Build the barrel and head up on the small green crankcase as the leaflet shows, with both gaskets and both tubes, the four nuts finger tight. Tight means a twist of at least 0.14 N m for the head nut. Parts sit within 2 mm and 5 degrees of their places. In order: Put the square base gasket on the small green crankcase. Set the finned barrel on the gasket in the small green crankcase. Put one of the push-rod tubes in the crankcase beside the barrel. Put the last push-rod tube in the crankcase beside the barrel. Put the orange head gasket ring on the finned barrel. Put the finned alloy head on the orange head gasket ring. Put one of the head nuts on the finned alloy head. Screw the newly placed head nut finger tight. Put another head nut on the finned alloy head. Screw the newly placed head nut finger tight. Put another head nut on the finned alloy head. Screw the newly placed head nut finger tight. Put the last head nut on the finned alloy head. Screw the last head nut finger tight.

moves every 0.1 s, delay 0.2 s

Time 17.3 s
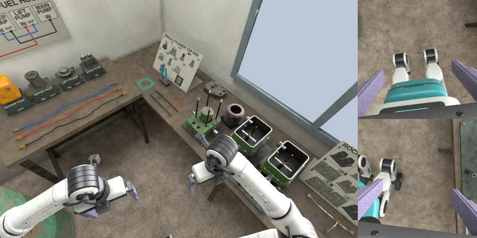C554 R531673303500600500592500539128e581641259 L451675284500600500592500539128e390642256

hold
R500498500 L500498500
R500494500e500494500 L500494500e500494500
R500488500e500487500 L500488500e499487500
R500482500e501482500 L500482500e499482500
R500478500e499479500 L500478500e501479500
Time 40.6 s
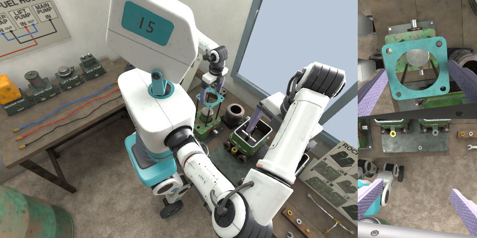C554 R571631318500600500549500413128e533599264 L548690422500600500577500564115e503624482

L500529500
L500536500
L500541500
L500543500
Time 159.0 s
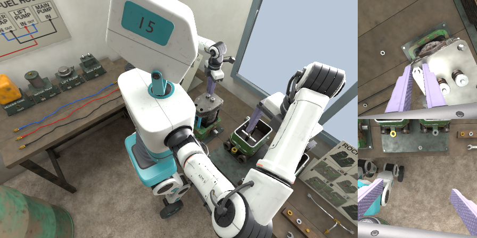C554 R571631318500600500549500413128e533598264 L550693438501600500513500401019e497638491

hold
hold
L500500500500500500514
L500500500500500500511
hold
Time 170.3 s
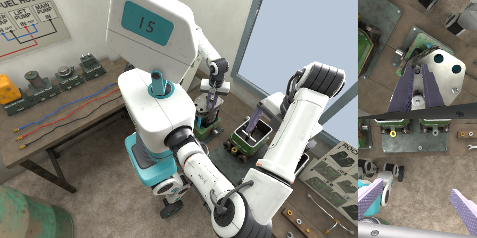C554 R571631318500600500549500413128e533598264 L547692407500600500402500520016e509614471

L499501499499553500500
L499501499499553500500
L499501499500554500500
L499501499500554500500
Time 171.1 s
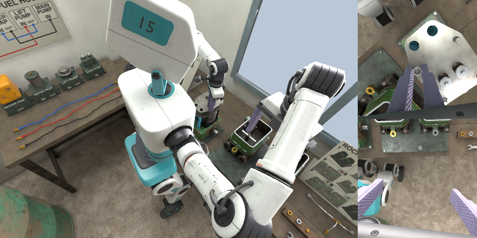C554 R571631318500600500549500413128e533598264 L547692406500600500516500599016e512624473

L499501500500554501500
L499501500500554501500
L499500500500553500500
L499500501500553500500
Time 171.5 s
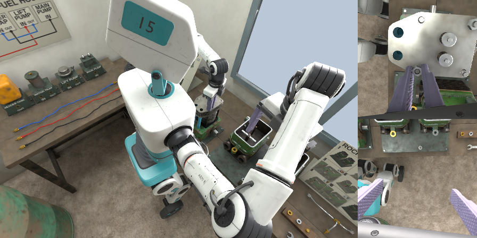C554 R571631318500600500549500413128e533598264 L547692406500600500576500565016e513629474

L499500501500554501500
L500500501500554500500
L500500501500553500500
L500500501500553500500e502504498
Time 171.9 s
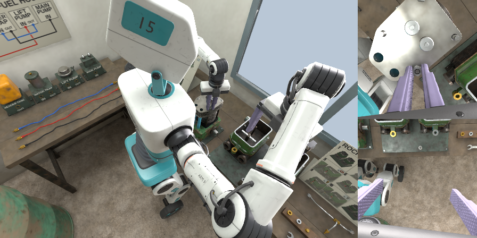C554 R571631318500600500549500413128e533598264 L546692406500600500598500479016e514634474

L500500501500553500500
L500500501500553500500
L501500500501553500500
L501500500500553500500
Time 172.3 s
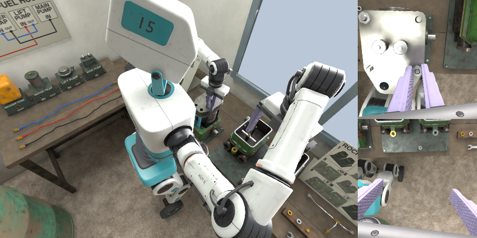C554 R571631318500600500549500413128e533598264 L546692406500600500561500421016e515637474

L501500500500553499500e499495500
L501500500500553499500e498490500
L501500500500553500500
L501500500500550500515
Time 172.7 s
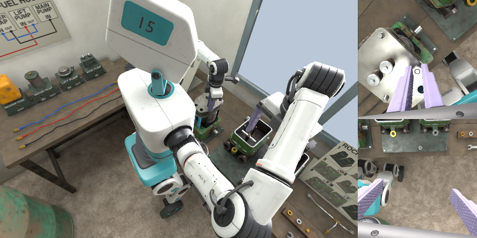C554 R571631318500600500549500413128e533598264 L546692407500600500486500401016e515636474

L501500499500531500509
L501500499500511500500
hold
hold
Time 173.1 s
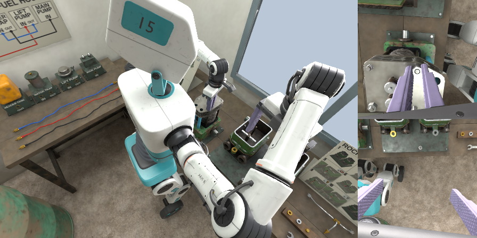C554 R571631318500600500549500413128e533598264 L546692407499600501434500425016e516638473

hold
hold
hold
L500500500500477500500
L500500500500453500500
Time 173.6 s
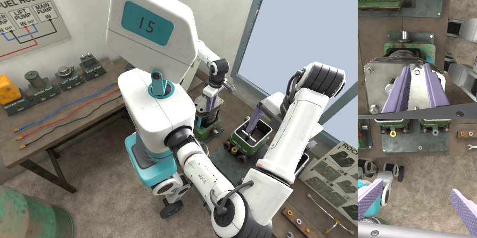C554 R571631318500600500549500413128e533598264 L547692406500600500434500425025e516638473

L500500500500445500500
L499500500500445500500
L499500500500445500500e497489501
L500500500500445500500
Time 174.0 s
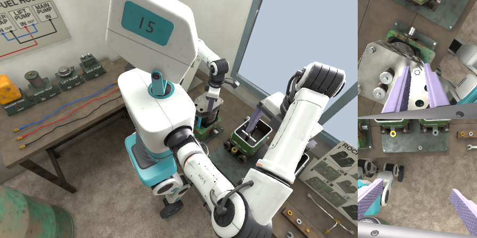C554 R571631318500600500549500413128e533598264 L547692406500600500493500400025e515635474

L500500500500444500500
L500500500500444500500
L500500500500445500500
L500500500500445500500
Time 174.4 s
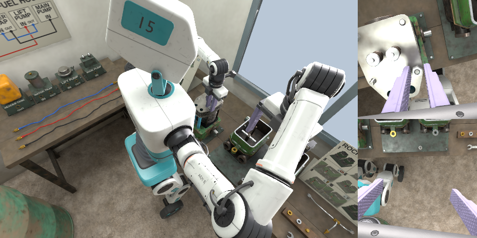C554 R571631318500600500549500413128e533598264 L546692406500600500577500436025e514631474

L500500500500445500500e496488500
L500499500500445500500
L500499500500445500500
L500500500500445499500
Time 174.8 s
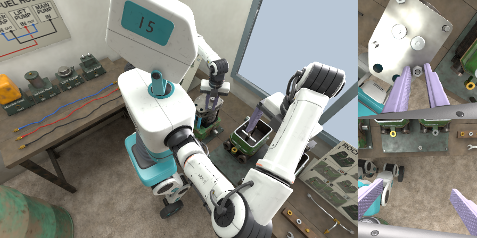C554 R571631318500600500549500413128e533598264 L546692406500600500599500514025e513626473

L500501500500445500500
L500500500500444500500
L500500500500444500500e495485498
L500499500500445500500
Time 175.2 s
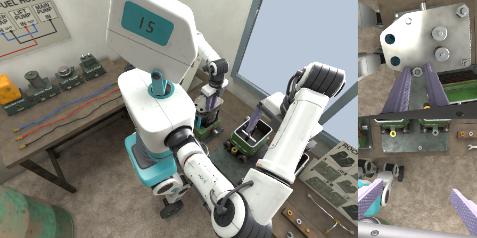C554 R571631318500600500549500413128e533598264 L546692406500600500564500577025e511622473

L500499500500445500500
L500500500500445500500
L500500500500445500500
L500500500500445500500e495483493
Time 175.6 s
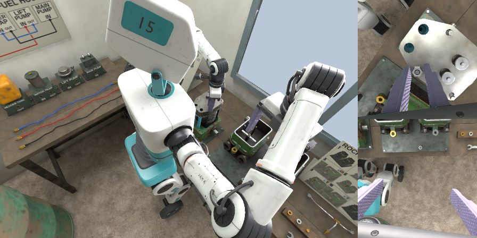C554 R571631318500600500549500413128e533598264 L546692407500600500476500597025e509616471

L500500500500445500500
L500500500500447500475
L500500500500456500500
L500500500500468500500
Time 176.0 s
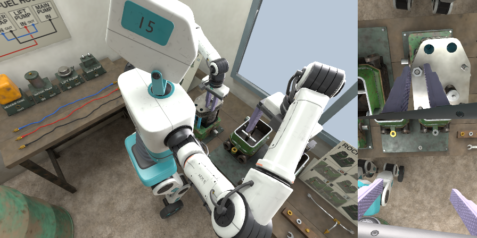C554 R571631318500600500549500413128e533598264 L547692406500600500412500548025e507609469

L500500500500483500500
hold
L500500500500499500500
hold
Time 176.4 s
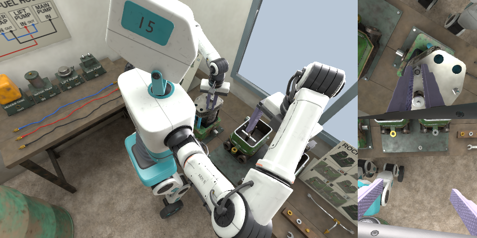C554 R571631318500600500549500413128e533598264 L547692406500600500402500520016e506606467

hold
hold
L500500500500523500500
L500500500500545500500
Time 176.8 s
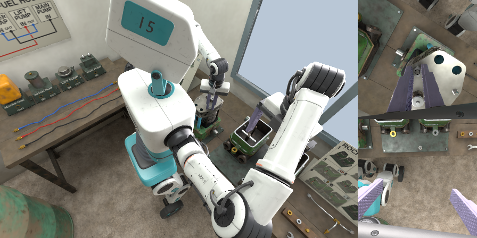C554 R571631318500600500549500413128e533598264 L547692406500600500402500519016e506606467

L500500500500552500500
L500500500500553500500
L500500500500553500500
L500500500500553500500
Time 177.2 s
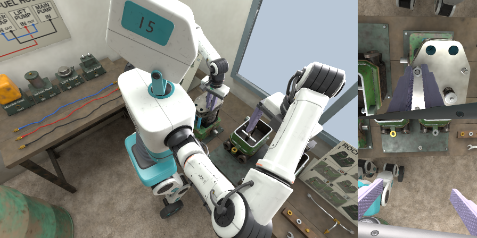C554 R571631318500600500549500413128e533598264 L547692406500600500440500580016e508613470

L500500500500553500500e504511503
L500500500500553500500
L500500500500554500500
L500500500500554500500
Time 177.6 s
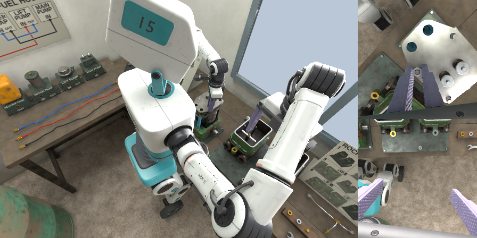C554 R571631318500600500549500413128e533598264 L547692406500600500516500599016e510618472

L500500500500553500500
L500500500500553500500
L500500500500553500500
L500500500500553500500e502509501
